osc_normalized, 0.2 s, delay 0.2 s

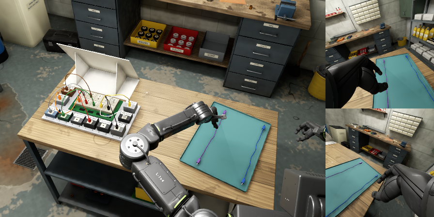R 576 -175 268, 0 42 -91, 100 1 0, 14, tips 12 21 104, 13 58 105, 5 37 62, -9 34 56, -18 33 50. L 577 167 269, 0 -42 -91, -100 0 0, 13, tips 13 -21 104, 13 -57 105, 6 -37 62, -8 -34 55, -18 -33 50. Base. Camera -236 313 1214, 67 7 -74, 16 -99 5

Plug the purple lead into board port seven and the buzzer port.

[0.000, -0.002, 0.000, 0.000, 0.000, 0.000, 0.65, 0.000, 0.000, 0.000, 0.000, 0.000, 0.000, 0.000, 0.000, 0.000, 0.000, 0.000, 0.000, 0.000, 0.000, 0.000, 0.000, -0.002, 0.000, 0.000, 0.000, 0.000, 0.68, 0.000, 0.000, 0.000, 0.000, 0.000, 0.000, 0.000, 0.000, 0.000, 0.000, 0.000, 0.000, 0.000, 0.000, 0.000, -0.019, -0.325, 0.157]
